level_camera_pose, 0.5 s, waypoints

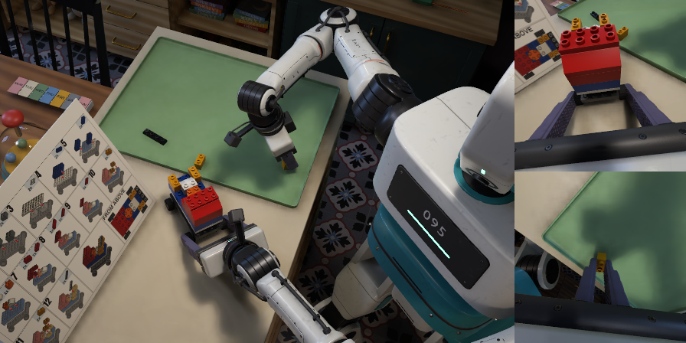R 135 1075 812, 35 93 13, -36 0 93, 15. L -48 1091 627, -39 64 66, 86 0 51, 89. Base. Camera 1110, 4 81 59, 100 -5 0
R534769453535593513464500593015 L488773407461564566586500551089 B500500500

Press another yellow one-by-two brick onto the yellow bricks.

R522750449532594506487498599000 L488773407461564566586500551080
